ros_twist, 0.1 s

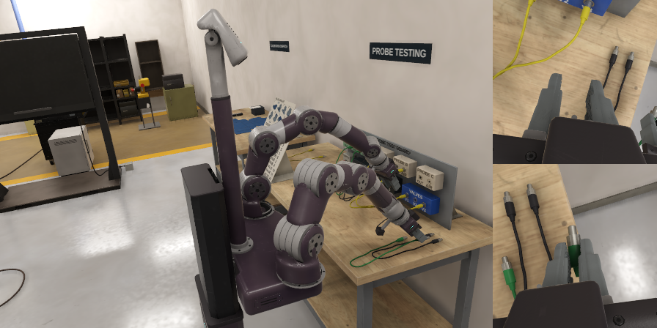R 609 -11 90, 64 -8 -76, -12 -99 0, 13. L 619 164 224, 54 9 -84, 16 -99 0, 28. Base. Camera -251 -939 867, 24 90 -35, 95 -29 -10

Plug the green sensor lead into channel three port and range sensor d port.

right_twist: {linear: {x: -0.029, y: -0.205, z: 0.082}, angular: {x: 0.02, y: -0.01, z: -0.47}}
right_gripper: {position: 0.000}
left_twist: {linear: {x: -0.068, y: -0.166, z: -0.124}, angular: {x: -0.03, y: 0.01, z: 0.21}}
left_gripper: {position: 0.028}
cmd_vel: {linear: {x: 0.000, y: 0.000}, angular: {z: 0.00}}
